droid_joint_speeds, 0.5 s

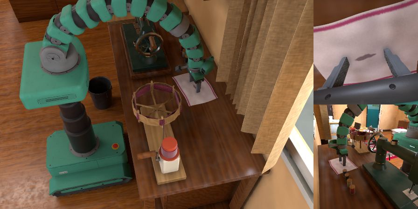R joints 9 22 2 18 -1 13 -20, 664 -123 18, 7 1 -100, -13 99 0, 72. Torso joints 345. Camera 257 -1097 1118, 13 62 -77, 98 -21 -1

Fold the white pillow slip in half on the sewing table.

[-0.01, 0.01, 0.02, 0.00, 0.01, -0.01, -0.06, 0.51, 0.000]
